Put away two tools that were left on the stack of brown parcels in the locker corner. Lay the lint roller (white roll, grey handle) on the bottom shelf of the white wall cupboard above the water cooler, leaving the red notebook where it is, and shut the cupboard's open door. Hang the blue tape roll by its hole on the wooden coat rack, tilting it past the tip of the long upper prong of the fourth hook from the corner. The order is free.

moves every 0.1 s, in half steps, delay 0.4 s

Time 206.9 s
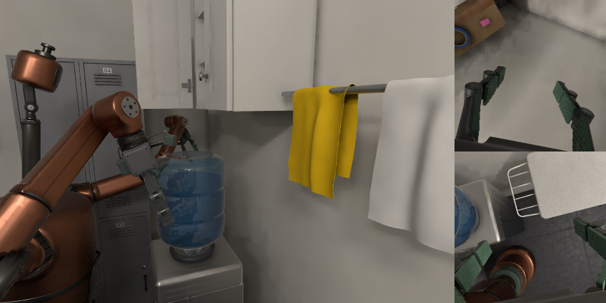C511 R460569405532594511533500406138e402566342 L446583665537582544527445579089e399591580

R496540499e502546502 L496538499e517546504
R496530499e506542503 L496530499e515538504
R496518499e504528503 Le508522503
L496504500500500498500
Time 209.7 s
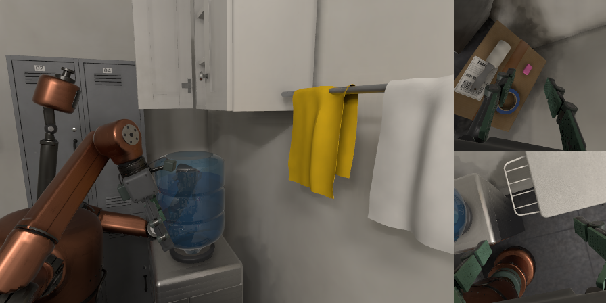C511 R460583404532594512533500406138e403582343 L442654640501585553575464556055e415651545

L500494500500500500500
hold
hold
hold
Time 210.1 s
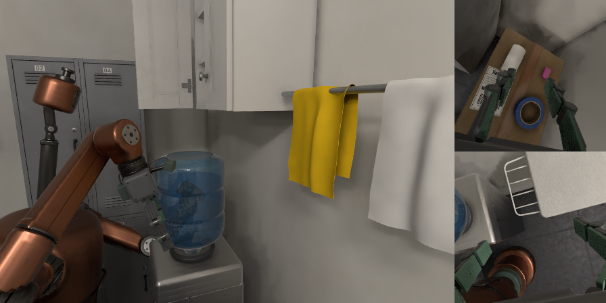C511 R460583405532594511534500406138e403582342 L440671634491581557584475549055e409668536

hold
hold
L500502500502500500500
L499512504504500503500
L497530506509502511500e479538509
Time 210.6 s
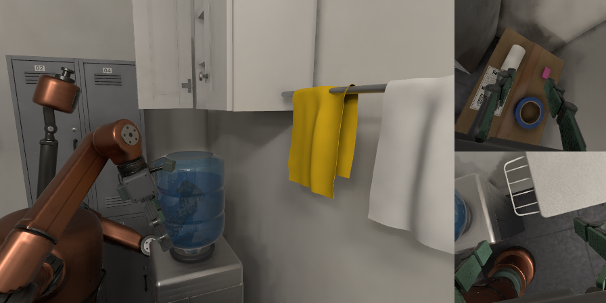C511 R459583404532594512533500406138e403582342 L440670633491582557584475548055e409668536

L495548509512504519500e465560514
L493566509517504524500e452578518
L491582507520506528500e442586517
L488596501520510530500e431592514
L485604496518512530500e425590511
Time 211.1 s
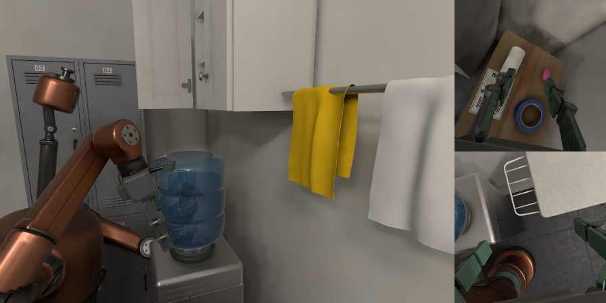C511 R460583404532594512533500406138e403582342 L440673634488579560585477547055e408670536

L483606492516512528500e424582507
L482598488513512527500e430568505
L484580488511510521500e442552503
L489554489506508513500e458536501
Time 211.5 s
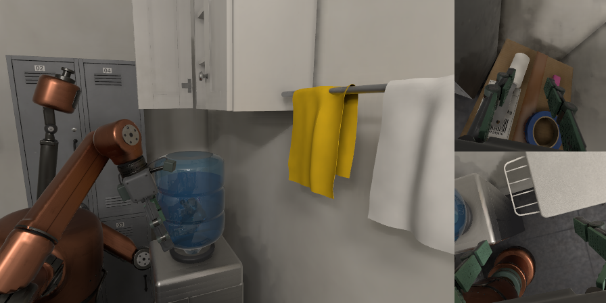C511 R460583404532594512533500406138e403582342 L438691635477567571591489540055e395689540

L493528495503504506500
L496510499500502502500
L498502500
hold
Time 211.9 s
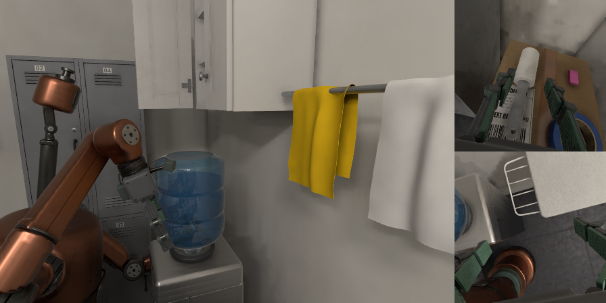C511 R460583404532594512533500406138e403582342 L436705633473558577594499534055e386697540

hold
hold
L500506500
L498514500502500500500
L496526502504500501500
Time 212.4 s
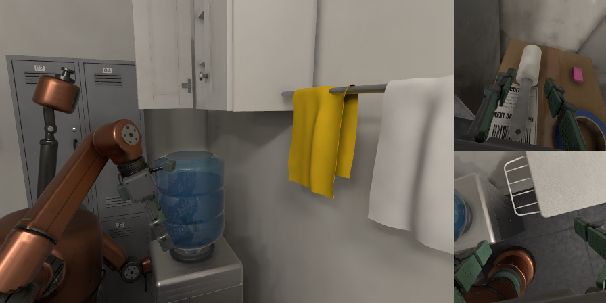C511 R460583404532594512533500406138e403582342 L435707633473557577594500533055e383700540

L495534505
L495542507504500501500
L495546509
L497544508502500502500
L497536506
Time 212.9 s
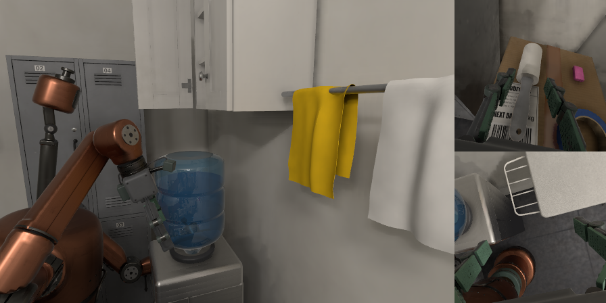C511 R460583404532594512533500406138e403582342 L435709633473557578594500533055e382701540

L499524504
L498516502
L498508502
hold
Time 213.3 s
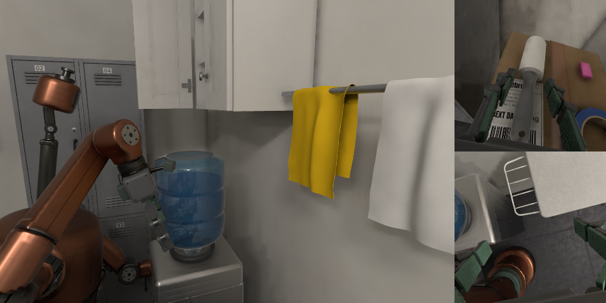C511 R460583404532594512533500406138e403582342 L434717634472555579594500533055e379703541

hold
L500500500500500500460
L500500500500500500460
L500500500500500500460
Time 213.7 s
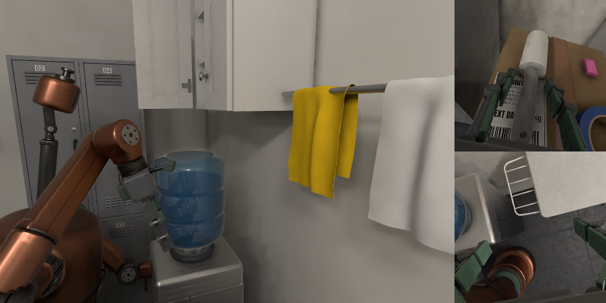C511 R460583404532594512533500406138e403582342 L434721635472554579594501533055e378703541

L500498500500500500460
L500498500500500500460
L500500500500500500466
hold
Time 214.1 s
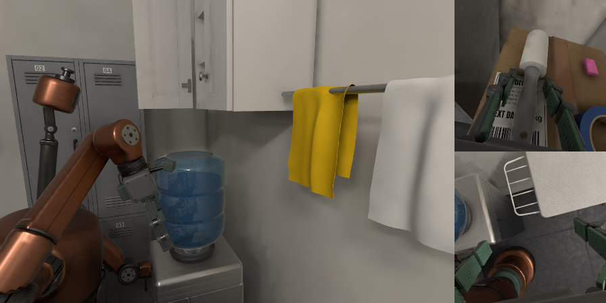C511 R460583404532594512533500406138e403582342 L434721635472554579594501533047e378703541

hold
hold
L498500500
hold
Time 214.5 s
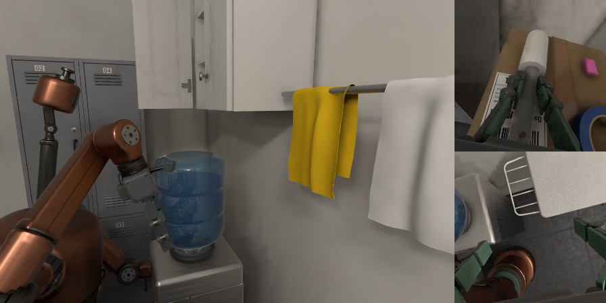C511 R460583404532594512533500406138e403582342 L434721635472554579594501533024e378703541

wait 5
L498502500
hold
hold
L498496500
L498486500
L498466500
L500444500
L500420500504504500500
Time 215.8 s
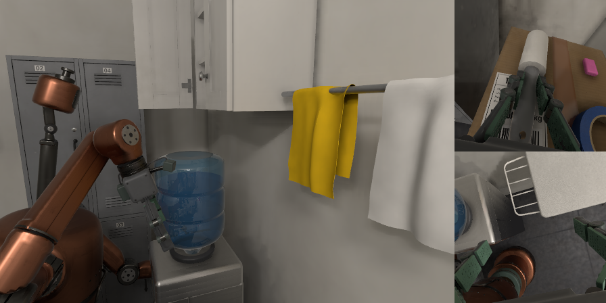C511 R460583404532594512533500406138e403582342 L434721635472554579594500533023e378703541

L498404500506508501500
L494388499510514503500
L492380497515518504500
L485376496519524506500
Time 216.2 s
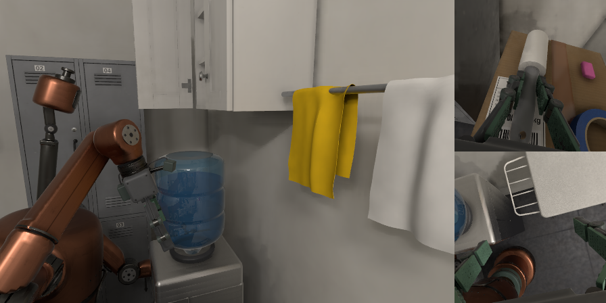C511 R460583405532594512533500406138e403582342 L434716635472555579594501533023e379703541

L483376494521530506500
L479376493523532507500
L481374492523532507500
L485372492523532507500
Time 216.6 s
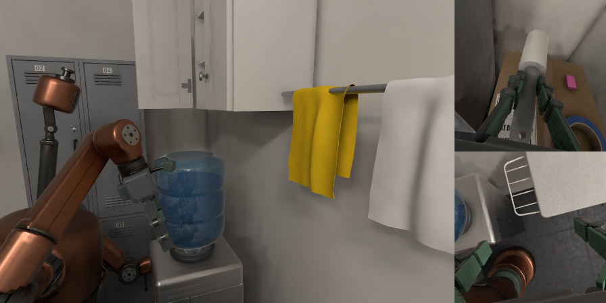C511 R460583404532594512533500406138e403582342 L433698634478551583597500526023e379702541

L487372494523534505500e485506526
L487374492523534505500e488502532
L487378492523532505500e492500535
L489390493521528506500
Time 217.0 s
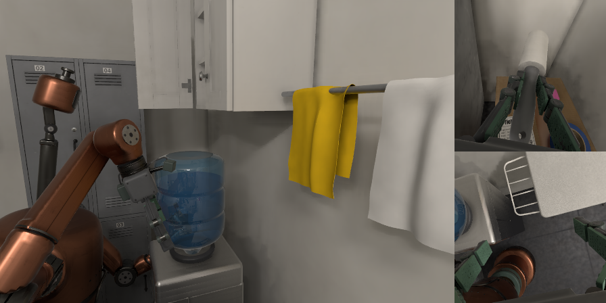C511 R460583404532594512533500406138e403582342 L430676633494539592600502506023e375706541

L491406495519524504500
L494430497514518502500
L492452497510514503500
L494474499
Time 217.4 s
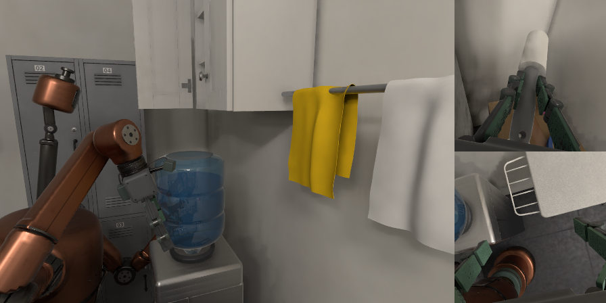C511 R460583405532594512533500406138e403582342 L427653632513527595599506485023e373706546

hold
hold
hold
L500498500502500498500
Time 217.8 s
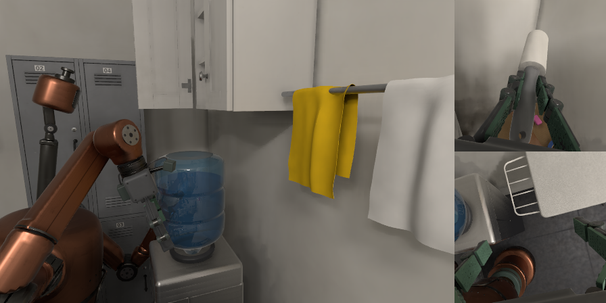C511 R460583404532594512533500406138e403582342 L426639631525519595596510473023e374704550

R498494498 L498494498
R498486498e498488500 L498488498e501488488
R496476499e496478499 L496478499e504476479
R496468500e494468499 L496466499e501464476
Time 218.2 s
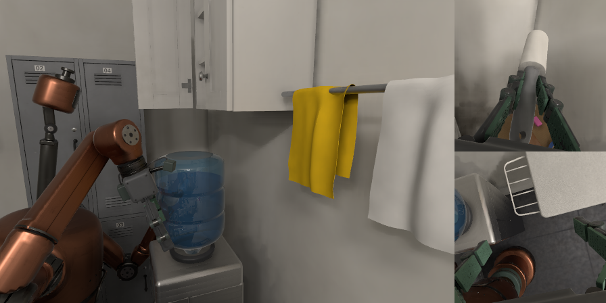C511 R460583404532594512533500406138e403582342 L426638631526518595595511472023e374704551

R496462499e494460499 L496458499e499454478
R498454500e494454499 L498452500e498446480
R498446500e494448501 L500446500e500440480
R498438500e497444504 L498438500e504436483
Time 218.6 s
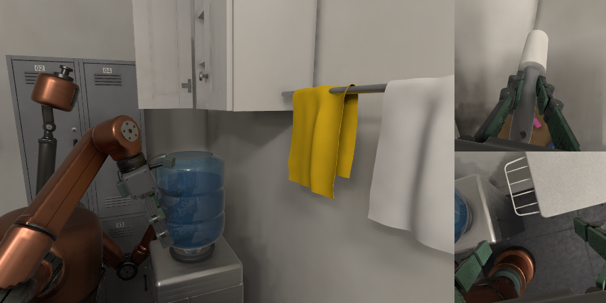C511 R459580404532594512533500406138e403580343 L426635631526517595595510472023e375703549

R498438500500500498500e497444504 L500440500e504438485
R500446500e496448502 L500444498e500442486
R500450500e494452499 L500450498e494446487
R498452498e494450499 L498450500e493446489
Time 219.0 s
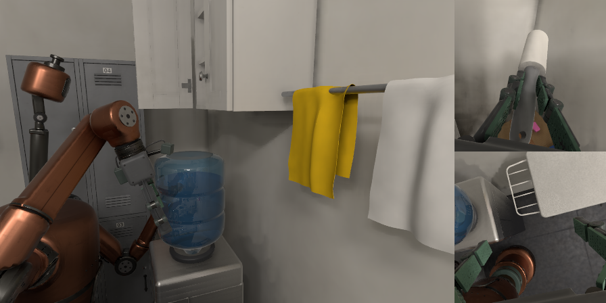C511 R459571404532594512533500406138e402572343 L425626631526517595595510472023e375693546

R498450500e494448501 L498450500e493444489
R498448500e496448500 L498448500e495444489
R500450500e496448500 L500450500e495446489
R500452500e496450500 L500454500e493448491
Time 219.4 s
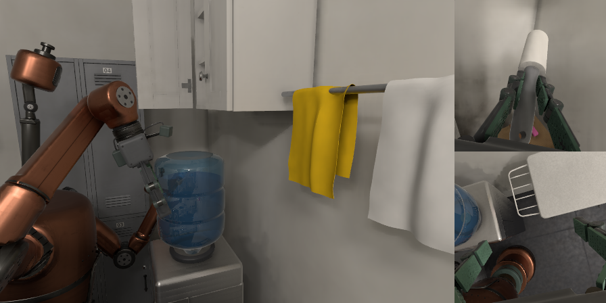C511 R459561404532594512533500406138e401562343 L425616630526517595595510472023e375683543

R500454500e496452499 L500454500e493448491
R500450500e498450500 L500450500e495446493
R500450500e498450500 L500450500e495446493
R500452500e498450500 L500450500e495446493
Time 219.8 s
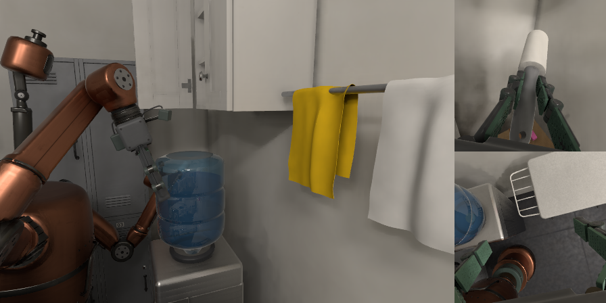C511 R459552404532594512534500406138e400553343 L425607630526517595595510472023e374672541

R500450500e498450502 L500450500e497446492
R500454500e498452500 L498452500e495448493
R498450500e500452502 L498450500e497446492
R498452500e500452500 L498452500e495448493
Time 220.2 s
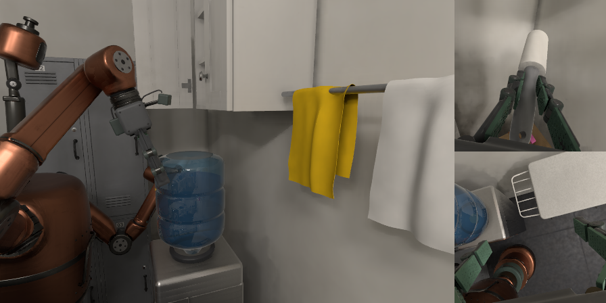C511 R459544404533594512534500406138e400544344 L425598630526517595595510472023e374663539

R500448500e502450502 L500448500e499446492
R500450502e502452502 L500452500e497448492
R500454502e502452502 L500452500e497448492
R500452500e500454502 L500452500e497448494
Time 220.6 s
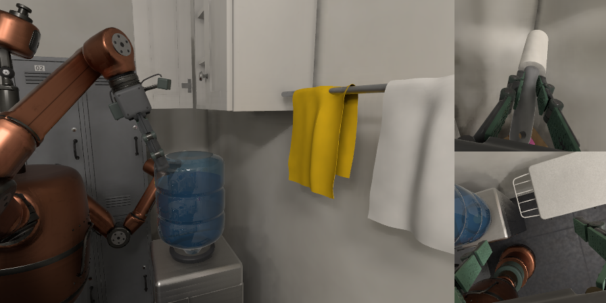C511 R459535404533594512534500406138e400535344 L425590631526517595595510472023e373653538

R500454500e500454500 L500454500e497450494
R500452500e502454502 L500454500e497450494
R500454500e502454502 L500454500e497450494
R500452500e504456501 L500452500e499448494
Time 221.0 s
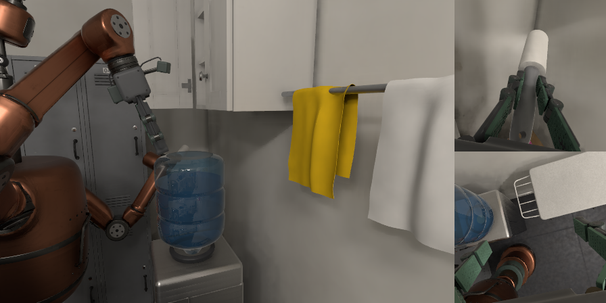C511 R459526404533594511534500406138e400527344 L426581631526517595595510472023e372644536

R500452500e504454501 L500452500e499448494
R500452500500500502500e504454501 L498452500e499448492
R500452500e504452501 L498450500e499448492
R498450502e502452502 L498450500e499448492
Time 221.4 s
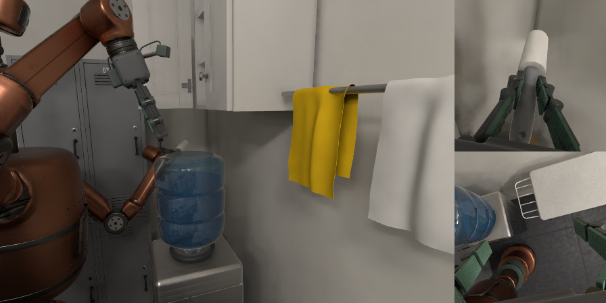C511 R459518404532594512533500406138e400519344 L426573631526517595595510472023e372635535

R498450500e502452500 L500450500e501446494
R498454500e498454498 L500454500e499448492
R500462500e495456495 L500460500e495452491
R500470500e495462495 L500470498e495462489
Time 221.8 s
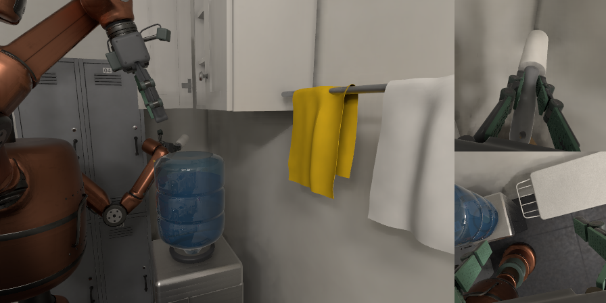C511 R460509404532594512534500406138e401510345 L426564631526517595595510472023e372625534

R500478500e496474497 L500480500e497472490
L498490500e501484492
hold
L500496500
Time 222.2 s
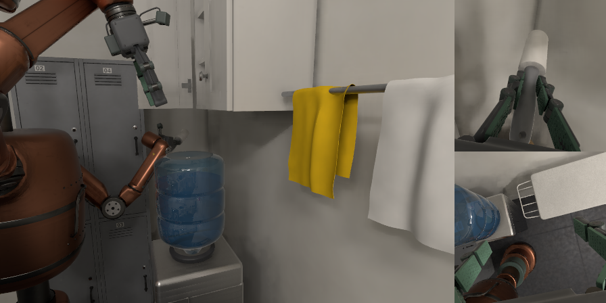C511 R460502404532594512533500406138e401502344 L426556631526517595595510472023e372616532

hold
R498496500
hold
hold
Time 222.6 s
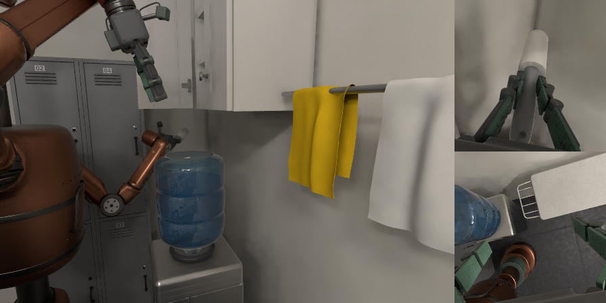C511 R460500404532594512533500406138e400499344 L426555631526517595595510472023e371613531

L499496492502502502500
L500494480502506504500
L501490456505512509500
L502486433508516513500e481516478
L505484409512524517500e469526490
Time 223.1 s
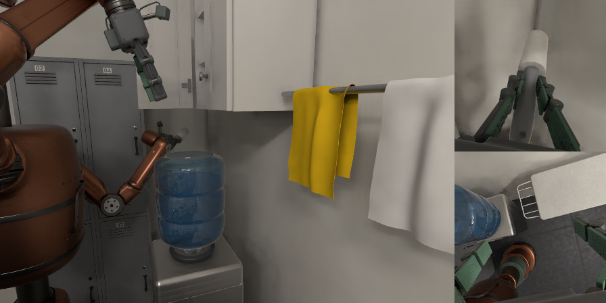C511 R460499404532594512533500406138e400498344 L426555631526517595595510472023e371613531

L503482391513528521500e464530484
L503480379515532522500e462530499
L503480375515534522500e468522498
L505480374515534524500e477516491
